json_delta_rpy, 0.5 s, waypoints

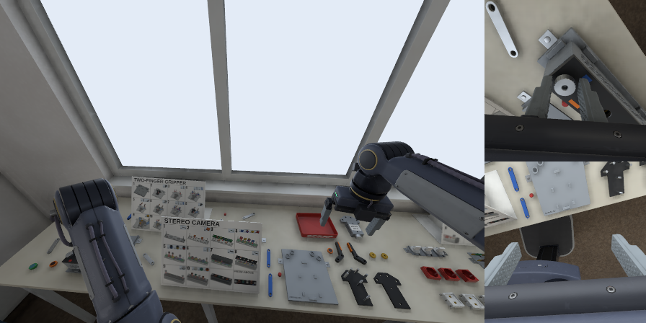R 400 -196 429, 0 0 -100, 0 -100 0, 110. L 276 640 95, 8 10 -99, -78 63 0, 31. Base. Camera 59 22 830, 81 20 -55, 24 -97 0

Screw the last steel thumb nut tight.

{"right": {"position": {"x": 0.0, "y": 0.1, "z": 0.0}}, "left": {"position": {"x": 0.5, "y": 0.5, "z": -0.9}, "rotation": {"roll": -5.7, "pitch": 4.5, "yaw": -0.3}}, "base": {"forward": 0.0, "left": 0.1, "turn_left": 0.0}}
